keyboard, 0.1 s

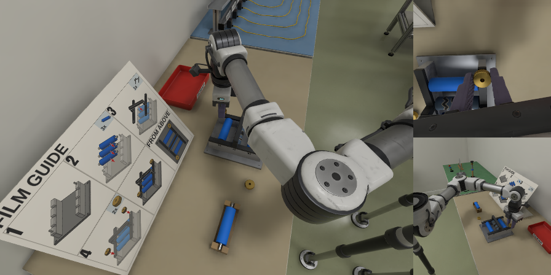R 31 504 451, 0 100 0, 15 0 99, 26. Base. Camera 576, -3 82 56, 100 4 0

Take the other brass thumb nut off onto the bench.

> q11 x26
